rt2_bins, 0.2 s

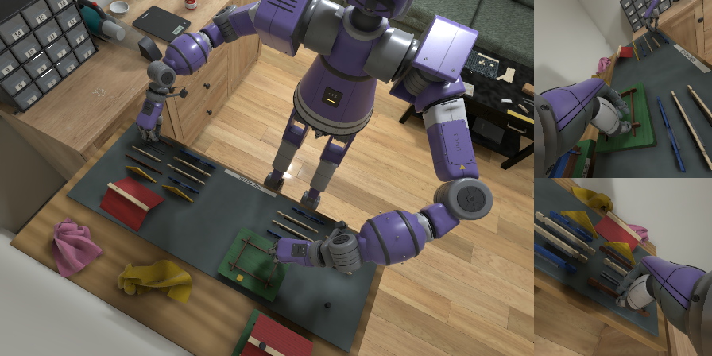R 304 -501 27, 7 1 -100, 100 1 7, 0, tips 15 39 124, 23 54 126, 6 55 126, -10 40 64. L 479 78 84, 4 -11 -99, -28 95 -12, 13, tips 15 -33 124, 24 -61 126, 6 -61 125, -10 -41 65. Base. Camera 739 54 970, -46 -13 -88, -45 89 11

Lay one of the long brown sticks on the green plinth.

0 128 128 129 128 128 128 255 128 129 127 128 127 127 128 127 127 128 128 127 111 128 126 129 128 159 222 128 128 128 128 128 128 128 128 128 128 128 128 128 128 128
